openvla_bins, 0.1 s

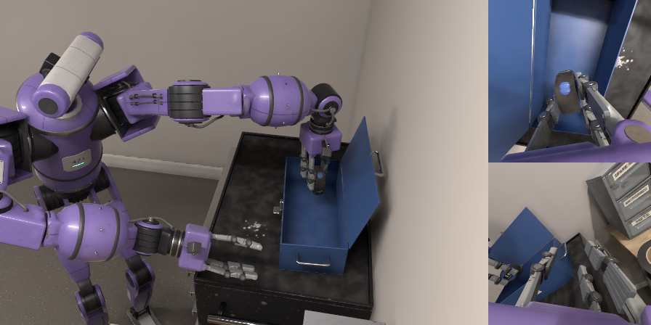R 14 229 1087, 97 23 13, -23 97 4, 50. L 202 36 1301, 0 77 63, -96 17 -22, 32. Camera 1955, 0 -78 -63

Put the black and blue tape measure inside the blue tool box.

128 128 128 128 128 128 100 128 140 138 128 128 128 30
